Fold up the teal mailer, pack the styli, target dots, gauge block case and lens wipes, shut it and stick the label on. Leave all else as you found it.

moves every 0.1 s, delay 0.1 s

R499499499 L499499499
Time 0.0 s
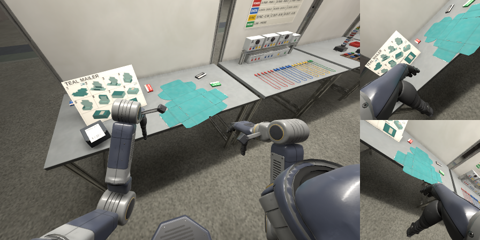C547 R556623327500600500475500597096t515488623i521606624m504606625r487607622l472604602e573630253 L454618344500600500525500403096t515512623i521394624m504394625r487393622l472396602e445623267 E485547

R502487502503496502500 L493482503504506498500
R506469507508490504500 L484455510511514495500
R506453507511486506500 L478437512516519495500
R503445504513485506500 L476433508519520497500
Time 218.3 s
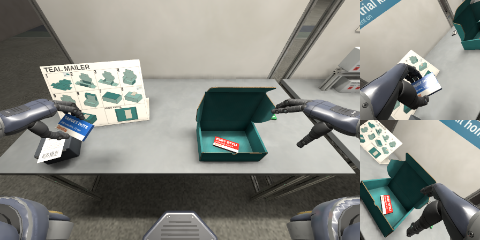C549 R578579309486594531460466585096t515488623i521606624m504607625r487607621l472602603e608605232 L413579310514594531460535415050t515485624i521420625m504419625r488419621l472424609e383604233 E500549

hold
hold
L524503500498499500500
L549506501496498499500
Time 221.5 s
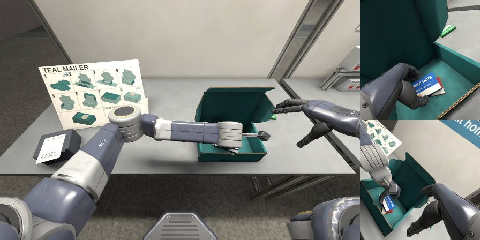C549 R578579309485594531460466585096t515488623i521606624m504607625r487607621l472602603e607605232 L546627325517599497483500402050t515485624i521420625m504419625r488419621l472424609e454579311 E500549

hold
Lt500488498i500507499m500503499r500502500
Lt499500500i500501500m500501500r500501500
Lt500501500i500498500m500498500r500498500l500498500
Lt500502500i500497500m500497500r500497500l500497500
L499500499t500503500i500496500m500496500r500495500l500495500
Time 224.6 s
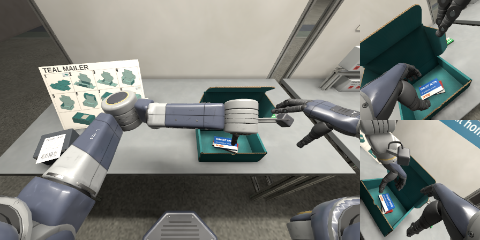C549 R577580309485594531460465585096t515488623i521605624m504607625r487607621l472602603e607605232 L543600318517598498482501402068t515495624i521412625m504411625r488411622l473411609e455566313 E500549

L440488492504503501500e448498503
L435491496505503501500e440499499
L435491496505503501500e438501493
L436492496505503501500e435504486
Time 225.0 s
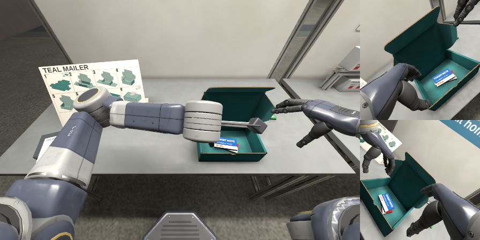C549 R577579309485594531460466585096t515488623i521606624m504607625r487607621l472602603e607605232 L520594313516599504478507403068t515495624i521412625m504411625r488411622l473411609e435565314 E500549

L436492496505503501500e430507478
L435492496505504502500e429511468
L435491496505504502500e429515456
L435491496505503501500e431521442
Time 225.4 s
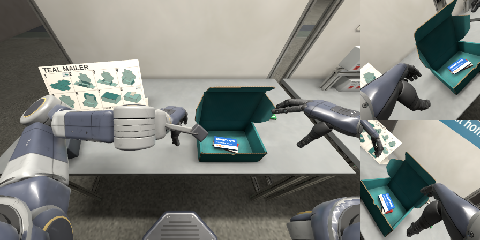C549 R578579309485594531460465585096t515488623i521606624m504607625r487607621l472602603e608605232 L492590312515598511473515405068t515495624i521412625m504411625r488411622l473411609e406567305 E500549

L435491496505503501500e437529428
L436492496505503501500e451538418
L437491496505503501500e467542413
L436491496505503501500e485543415
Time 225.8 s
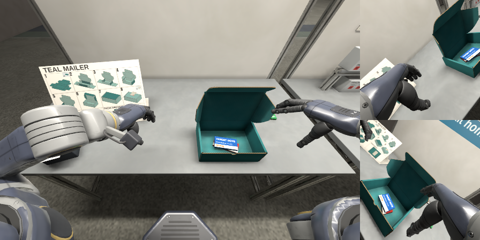C549 R578579309485594531460465585096t515488623i521606624m504607625r487607621l472602603e608605232 L464586312515597518468522408068t515495624i521412625m504411625r488411622l473411609e379580274 E500549

L436491497505503501500e500541425
L436492497505503502500e510534440
L436492497505503502500e514526455
L436491496505503502500e513519468
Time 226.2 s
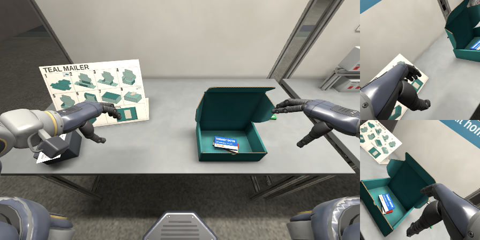C549 R578579309485594531460466585096t515488623i521606624m504607625r487607621l472602603e608605232 L436582311515596525464529411068t515495624i521412625m504411625r488411622l473411609e377598242 E500549

L441492496505503501500e509511479
L464495497503502501500
L488498499
hold
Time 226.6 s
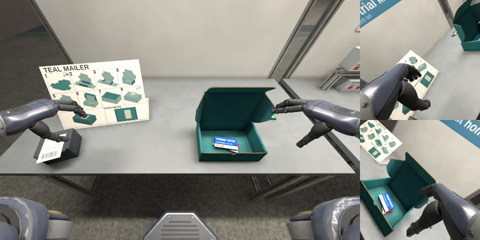C549 R578579309486594531460466585096t515488623i521606624m504607625r487607621l472602603e608605232 L413579310516594531460535415068t515495624i521412625m504411625r488411622l473411609e382604232 E500549

hold
hold
hold
hold
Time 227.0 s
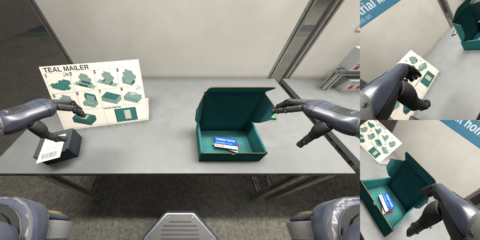C549 R578579309486594531460466585096t515488623i521606624m504607625r487607621l472602603e608605232 L413579310515594531460534415068t515495624i521412625m504411625r488411622l473411609e381603232 E500549

L501500499
hold
hold
hold
B503497497
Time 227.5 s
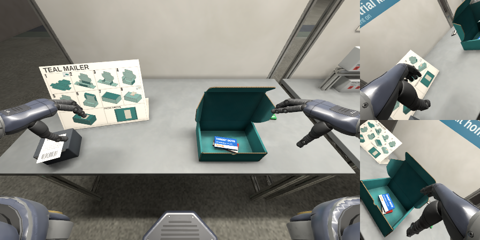C549 R578579309486594531460466585096t515488623i521605624m504607625r487607621l472602603e608605232 L413579310515594531460534415068t515495624i521412625m504411625r488411622l473411609e381603232 E500549

B511487488
B520475477
B526467470
B526467469
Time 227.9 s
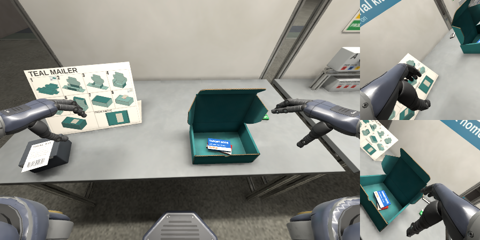C548 R579579309486594532460465585096t515488623i521606624m504607625r487607621l472602603e608605233 L414579310515594531460535415068t515495624i521412625m504411625r488411622l473411609e381604230 E500549

B521473475
B511486487
B509496502
B518500517
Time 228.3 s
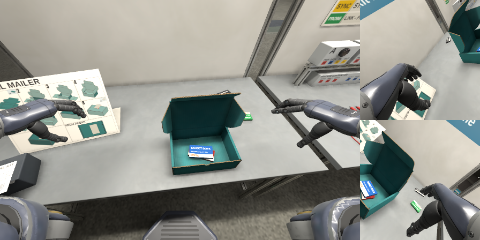C549 R577580308485594531461466585096t515488623i521605624m504607625r487607621l472602603e605605230 L412579309514594530460533415068t515495624i521412625m504411625r488411622l473411609e379603230 E500549

B531499528
B539498533
B537497530
B525498521
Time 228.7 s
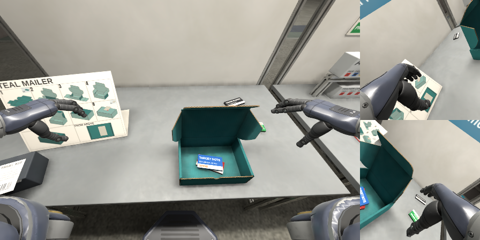C549 R578580309486594531460466585096t515488623i521606624m504607625r487607621l472602603e608605228 L413579310515594531460534415068t515495624i521412625m504411625r488411622l473411609e382603231 E500549

B510499509
hold
hold
hold
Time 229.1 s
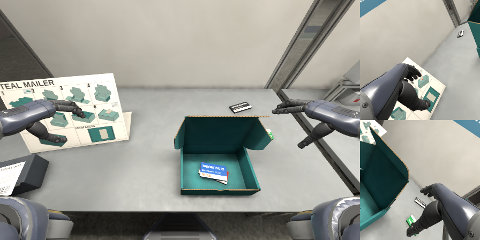C549 R578579308486594532460465585096t515488623i521605624m504607625r487607621l472602603e608605232 L413579309515594531460535415068t515495624i521412625m504411625r488411622l473411609e382604232 E500549

hold
hold
hold
hold
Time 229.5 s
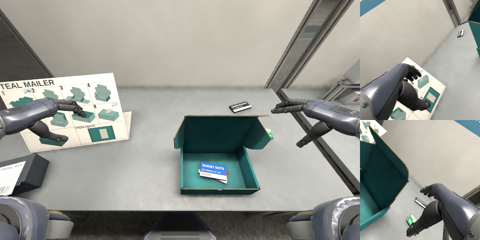C549 R578580309486594531460466585096t515488623i521606624m504607625r487607621l472602603e608605231 L413579310515594531460534415068t515495624i521412625m504411625r488411622l473411609e381603231 E500549

R501508522497501499500t500501500i500498500m500497500r500497500l500498501
R503519549494501498500t500509501i500490501m500489500r500489500l500495503
R503523560493501497500i500489500m499487500r500488500l500495503e508488536
R503523559494501496500t500508501i500495500m499494501r500494500l500496502e507486536
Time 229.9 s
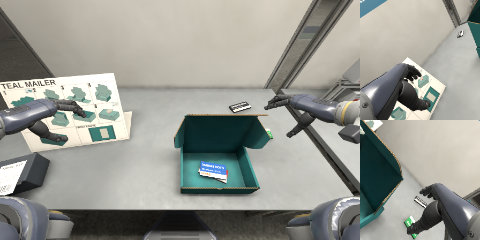C549 R579585323487596525461472587090t516494624i521597626m504599625r487599621l473598606e610603239 L413579310515594531460534415068t515495624i521412625m504411625r488411622l473411609e381603232 E500549

R503522557494501496500t499503500m500499500r500497500e504486537
R503521556494502497500t500509501i500497501m500497500e501485540 L500499498
R504521557495502497500t500502500i500498500m500498500e498484541
R504522557495502497500t500509501i500496500m500498500e494484542
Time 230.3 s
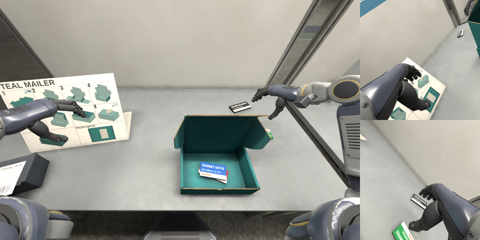C549 R580595348492599515461483590077t515502625i521593626m504594625r488594621l473595607e612596256 L413579310515594531460534415068t515495624i521412625m504411625r488411622l473411609e381603232 E500549

R503522558494502496500t500498499i500501499e490482544
R503522558494502496500e485481546
R503522556494501497500e481479546
R503525552495501497500t500498500
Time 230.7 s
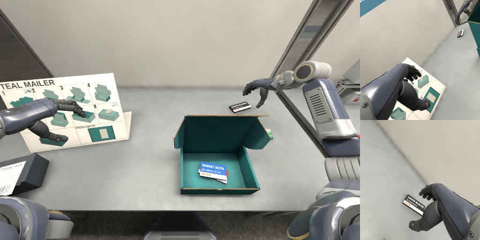C549 R582605373497600505462495592077t515502624i521593625m504593625r488594621l473595607e608588275 L413579310515594531460534415068t515495624i521412625m504411625r488411622l473411609e381603231 E500549

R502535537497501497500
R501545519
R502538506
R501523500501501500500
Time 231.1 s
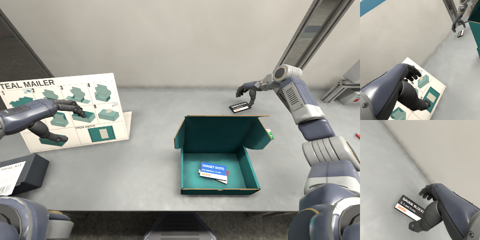C549 R583621386500600499463501593078t515500624i521594625m504593625r487594621l473595607e599586288 L413579310515594531460534415068t515495624i521412625m504411625r488411622l473411609e382603231 E500549

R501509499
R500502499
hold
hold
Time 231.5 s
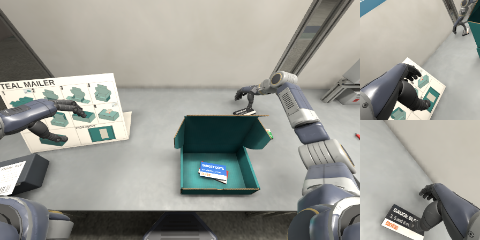C549 R583625386500600500463500593078t515500624i521594625m504593625r487594621l473595607e598589287 L413579310515594531460534415068t515495624i521412625m504411625r488411622l473411609e382603231 E500549

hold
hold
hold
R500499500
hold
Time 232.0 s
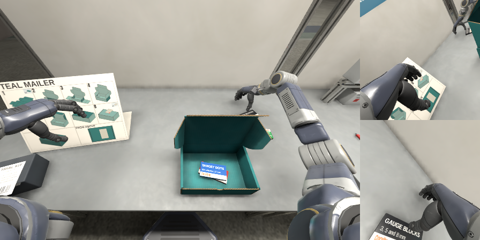C549 R583625386500600500463500593078t515500624i521594625m504593625r487594621l473595607e598589287 L413579310515594531460534415068t515495624i521412625m504411625r488411622l473411609e381603231 E500549

hold
hold
R504499483500499500500
R509499466500498500500e517512473
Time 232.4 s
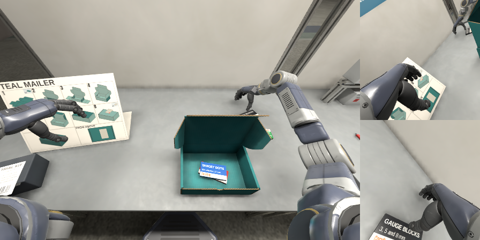C549 R583625386500600500463500593078t515500624i521594625m504593625r487594621l473595607e598589287 L413579310515594531460534415068t515495624i521412625m504411625r488411622l473411609e382603231 E500549

R513500460500498500500e519513467
R511500463500498500500
R506500478
R502499492
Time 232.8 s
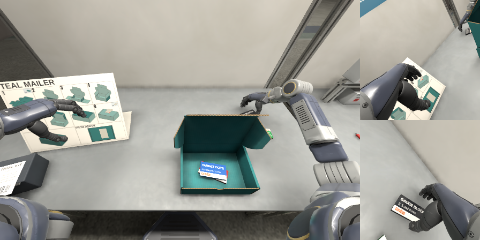C549 R588625371500600501461499592078t515500624i521594625m504593625r488594621l473595607e604594275 L413579310515594531460534415068t515495624i521412625m504411625r488411622l473411609e381603232 E500549

hold
R500499500500499500500
hold
hold
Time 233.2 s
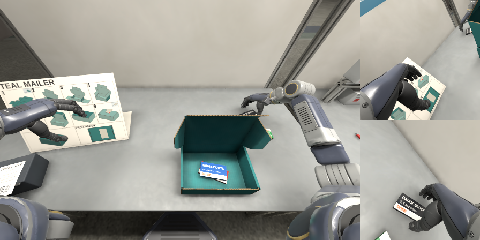C549 R588625370500600500460500592078t515500624i521594625m504593625r488594621l473595607e605595273 L413579310515594531460534415068t515495624i521412625m504411625r488411622l473411609e381603231 E500549

R501508500500499500500t500501500i500499500r500497500l500498501
R503517501t500509501i500494501m500498500r500494500l500495502
R502518501500499500500t500504500i500496500m500497500r500496500l500497501
R501513500i500499500m500499500r500497500l500497501
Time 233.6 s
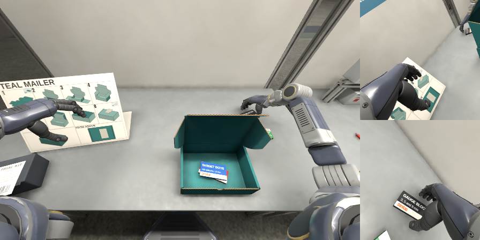C549 R589629371500600500459500591071t515505625i521590626m504592625r488590621l473591608e604596273 L413579310515594531460534415068t515495624i521412625m504411625r488411622l473411609e381603231 E500549

R500507499t501517499i500491500m500495500
Rt500501500i500498500m500497500
Rt500509500i500494500m500496500
Rt500492500i500503500m500499500
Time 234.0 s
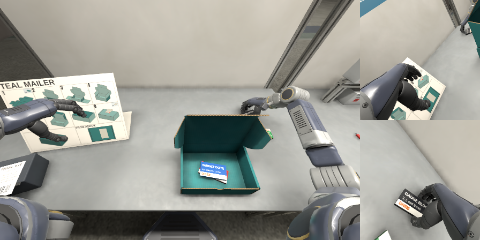C549 R589632371500600500458500591060t515512625i521585626m504588625r488588621l473588610e603598273 L413579310515594531460534415068t515495624i521412625m504411625r488411622l473411609e381603232 E500549

Rt500501500i500496500m500496500r500495500l499499500
Rt500508500i500489500m500488500r500487500l499491500
Rm500488500r500488500
Rt500503500i500499500m500499500r500495500
Rt500511498i500497499m500502499r500499500
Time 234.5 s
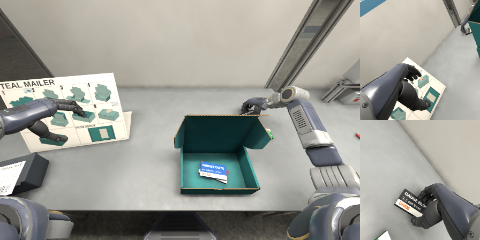C549 R589632371500600500458500591049t515514625i521578626m504578625r488578621l473579610e603598273 L413579310515594531460534415068t515495624i521412625m504411625r488411622l473411609e381603232 E500549

Rt501520496i500493498m500499499r500498500
Rt501522496i500490498m500496499
Rt501522495i500485498m500492499l500498500
Rl500496500
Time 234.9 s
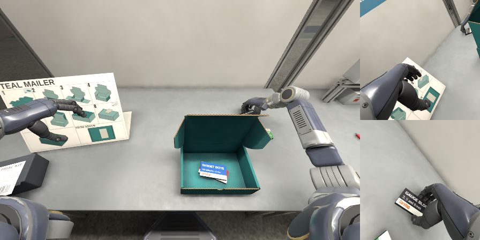C549 R589632371500600500458500591047t516517624i521579625m504579625r487578622l472578610e603598273 L413579310515594531460534415068t515495624i521412625m504411625r488411622l473411609e381603232 E500549

Rr500496499
Rt500523495
Rm500494499
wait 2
R500475499
R500451497e510477506
R498444488502500501500e513478498
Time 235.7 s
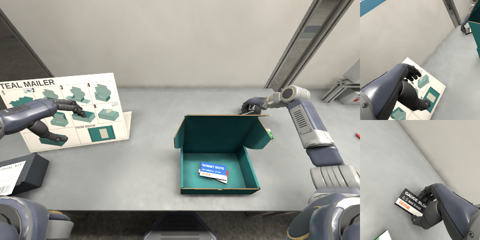C549 R589628371500600500459500591047t516516624i521578625m504578625r487578621l472575610e604596273 L413579310515594531460534415068t515495624i521412625m504411625r488411622l473411609e381603231 E500549

R496452476503500502500
R494461463505500503500
R493468453506500503500
R492472448507500504500e508514461
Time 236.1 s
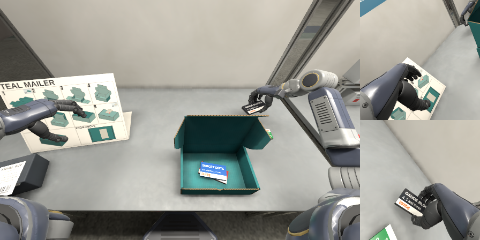C549 R587608361498600505459494591047t515516624i521578625m504578625r487578621l472575610e609592267 L413579310515594531460534415068t515495624i521412625m504411625r488411622l473411609e382604231 E500549

R491472447507499504500e505514460
R491472446507499504500e501514463
R491472447507500504500e498513465
R491473447507500504500e497511466
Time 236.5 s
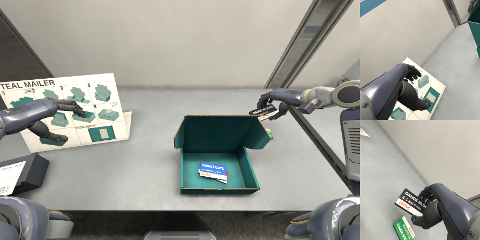C549 R583595339493598517459482589047t515516624i521578625m504578625r487578621l472575610e611599250 L413579310515594531460534415068t515495624i521412625m504411625r488411622l473411609e381603232 E500549

R492472447507499504500
R492472447507499504500
R492474450506499504500
R494485469504500503500
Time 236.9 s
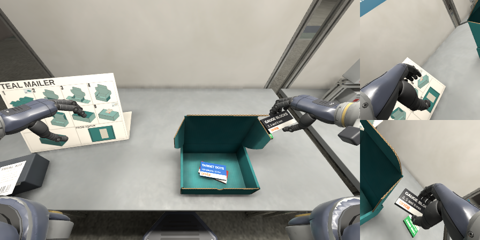C549 R579583317488595528460469586047t515516624i521578625m504578625r487578621l472575610e609604236 L413579310515594531460534415068t515495624i521412625m504411625r488411622l473411609e381603232 E500549

R498495490501500501500
R500499499
hold
hold
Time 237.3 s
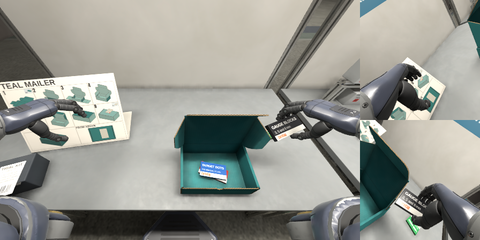C549 R578579309486594531461466585047t515516624i521578625m504578625r487578621l472575610e608605232 L413579310515594531460534415068t515495624i521412625m504411625r488411622l473411609e381603232 E500549

B493497500
B481492500
B468487500
B458483500
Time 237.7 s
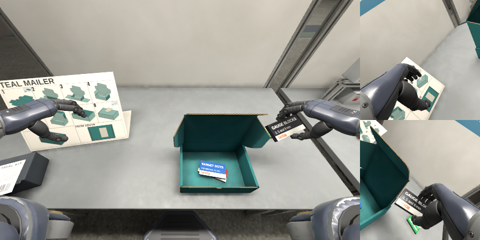C549 R578579308486594530460467586047t515516624i521578625m504578625r487578621l472575610e609605230 L413580309515594530460534415068t515495624i521412625m504411625r488411622l473411609e382603229 E500549

B450479500
B446477501
B446478501
B448479500
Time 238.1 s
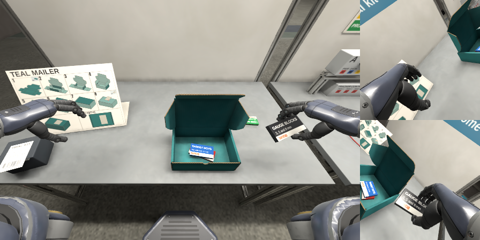C549 R578579309486594531461466585047t515516624i521578625m504578625r487578621l472575610e608605232 L413579310515594531460534415068t515495624i521412625m504411625r488411622l473411609e381603232 E500549

B454481500
B463485500
B475490500
B488495500
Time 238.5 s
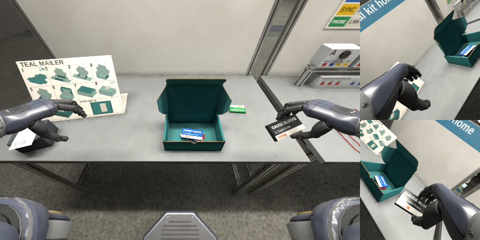C548 R578579310486594531461465585047t515516624i521578625m504578625r487578621l472575610e607605234 L413579311515594531460535415068t515495624i521412625m504411625r488411622l473411609e381603233 E500549

hold
Rt499523496r501497500
hold
hold
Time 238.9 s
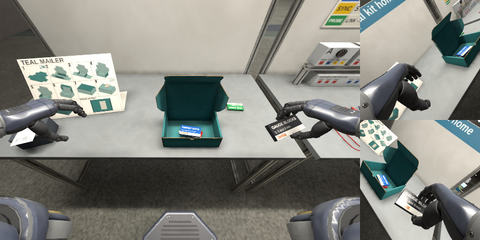C549 R578579309486594531461466585047t515516624i521578625m504578625r487578621l472575610e608605232 L413579310515594531460534415068t515495624i521412625m504411625r488411622l473411609e381603232 E500549

hold
hold
hold
Rt502523495i499487498m501494498
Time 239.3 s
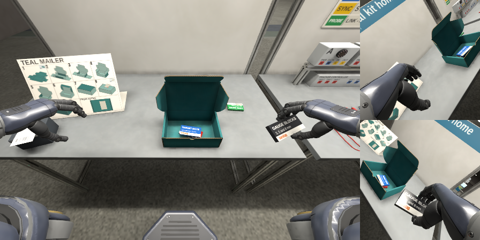C549 R578579309486594531461466585047t514516625i521577625m504578625r488578621l472575610e608605233 L413579310515594531460534415068t515495624i521412625m504411625r488411622l473411609e381603232 E500549

hold
R499499499
R483503504498502499500
R461510512495504498500
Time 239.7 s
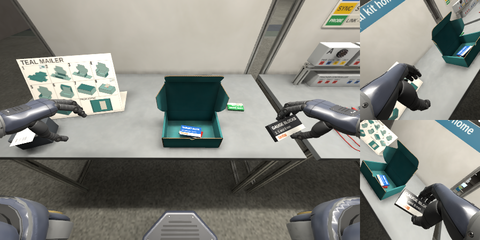C549 R578579309486594531461466585047t515516624i521578625m504578625r488578621l472575610e608605233 L413579310515594531460534415068t515495624i521412625m504411625r488411622l473411609e381603232 E500549

R447513517493505498500
R444513517492506498500e514473543
R444513517493506498500e511468554
R445513517493506498500e502467565
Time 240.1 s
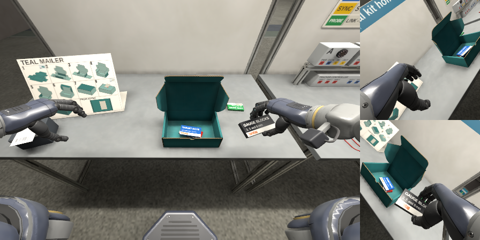C549 R558585316491597522466476591047t515516624i521578625m504578625r488578621l472575610e613597246 L413579310515594531460534415068t515495624i521412625m504411625r488411622l473411609e382603232 E500549

R445513517493506498500e490467572
R445513517493506498500e477469573
R444513517493506498500e465474571
R445513517493506498500e457478563
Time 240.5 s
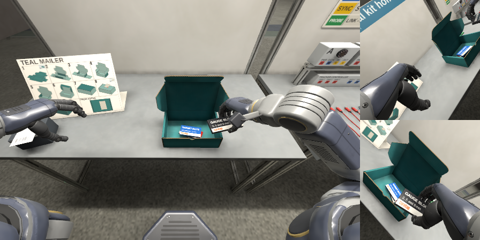C549 R534591323496599511474488596047t515516624i521578625m504578625r488578621l472575610e609583276 L413579310515594531460534415068t515495624i521412625m504411625r488411622l473411609e381603232 E500549

R450515519494506498500
R457518522495505498500
R470526527497503499500
R486535531499501500500
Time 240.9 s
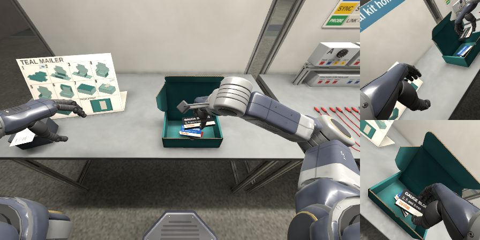C549 R512598332500600501482499598047t515516624i521578625m504578625r488578621l472575610e590576299 L413579310515594531460534415068t515495624i521412625m504411625r488411622l473411609e382603231 E500549

R497545524e498521494
R501552511e505525488
R502545503e505523487
R502530500
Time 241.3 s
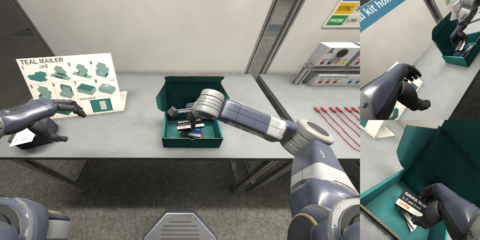C549 R507617342501600500483500599047t515516624i521578625m504578625r488578621l472575610e587584299 L413579310515594531460534415068t515495624i521412625m504411625r488411622l473411609e382603231 E500549

R502515499
R501505499
hold
R501500499
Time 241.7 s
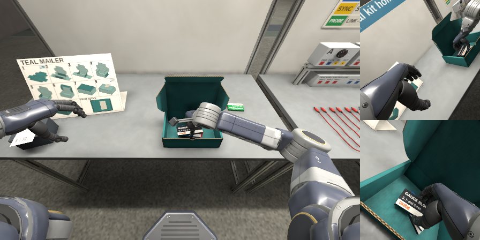C549 R508626342500600500483500599047t515516624i521578625m504578625r488578621l472575610e588589296 L413579310515594531460534415068t515495624i521412625m504411625r488411622l473411609e382604231 E500549

Rt502521496i500488498m500494499
Rt501510499i500495500m500497500r500498500
Rt500499500i500501500m500501500r500501500
Rt500498500i500502500m500502500r500502500l500502500
Rt500497500i500503500m500503500r500503500l500504500
Rt500497500i500503500m500504500r500504500l500505500
Rt500492500i500506500m500507500r500507500l500509500
Rt500494500m500504500
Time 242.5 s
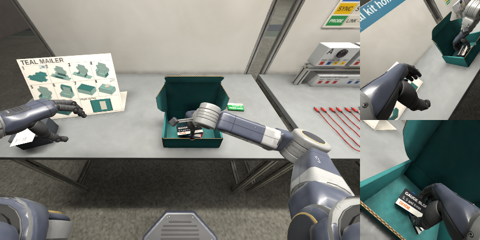C549 R508626342500600500483500599054t515513625i521581626m504582625r488581622l472579610e588589296 L413579310515594531460534415068t515495624i521412625m504411625r488411622l473411609e382604231 E500549

Rm500502500
Rl500503500
hold
hold
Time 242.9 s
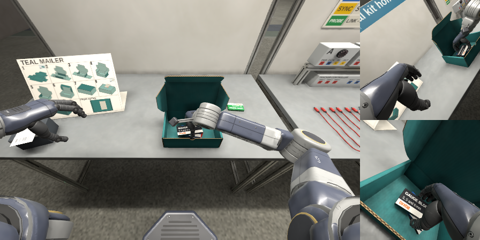C549 R508626342500600500483500599064t515507625i521586625m504586625r488587621l472587610e588589296 L413579310515594531460534415068t515495624i521412625m504411625r488411622l473411609e382604231 E500549

Rt500501500
hold
Rl500501500
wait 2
R501472499
R501446496e497472514
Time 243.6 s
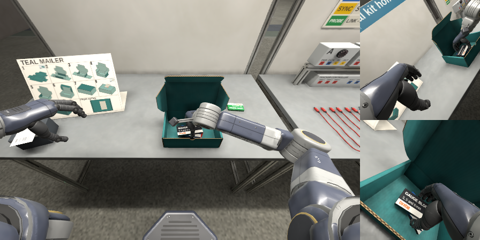C549 R508625342500600500483500599064t515507625i521586625m504586625r488587621l472588610e588589296 L413579310515594531460534415068t515495624i521412625m504411625r488411622l473411609e382604231 E500549

R502441484e498469513
R506449473t500495500i500505500m500505501r500505500l500505498e502475507
R519460468502498501500t500491500i500509500m500509501r500509500l500508497
R535470468504496501500i500507500m500508500r500507500
